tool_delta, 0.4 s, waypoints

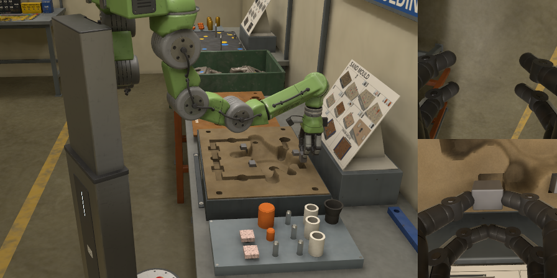R 355 748 1440, 0 100 0, -7 0 100, 23, tips 19 -19 145, 18 20 146, -18 5 141, -18 -4 141. L -413 696 1936, 0 100 0, -96 0 -26, 63, tips 18 39 147, 18 -39 147, -18 -39 147, -18 39 147. Base. Camera 891, 0 43 90, 100 0 0

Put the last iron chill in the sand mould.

R500508517499499499485t500535480i500451467m500469478r500531478 L500500500t500499500i500500500m500500500r500500500 B500500500
